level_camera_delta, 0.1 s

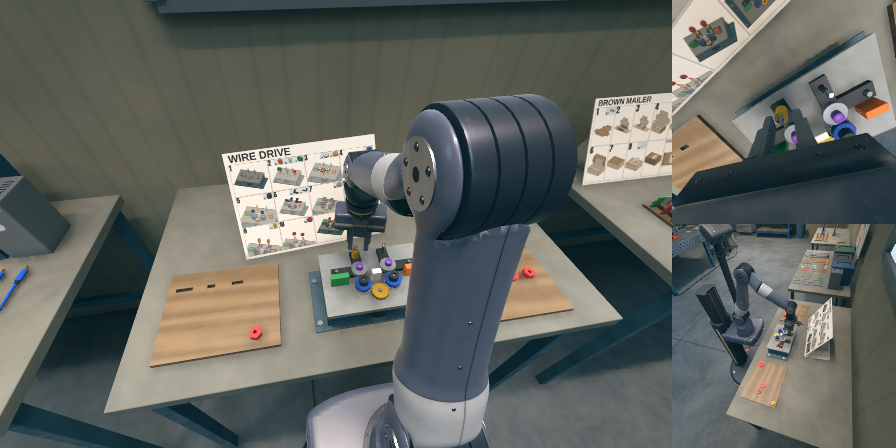R 55 545 457, 0 100 0, 100 0 -9, 27. Base. Head -10 46. Camera 677, 0 72 70, 100 0 0

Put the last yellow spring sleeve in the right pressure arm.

R532469506500500500500 B500500500
